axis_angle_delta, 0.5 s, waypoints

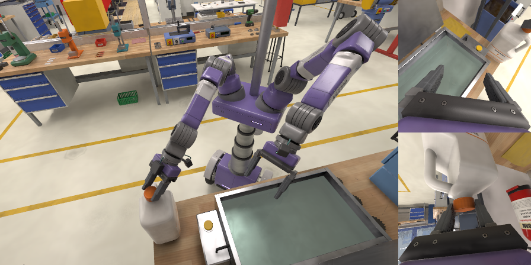R 760 -75 271, 72 -18 -67, 25 97 0, 46. L 575 233 321, 60 -16 -78, -26 -97 0, 94. Camera 903 242 826, -58 -41 -70, -53 85 -6

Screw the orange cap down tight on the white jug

right position: 0.0 0.1 -0.1; rotation: 0.00 0.00 -1.00 11.8; gripper: 3.7
left position: 0.0 0.0 0.0
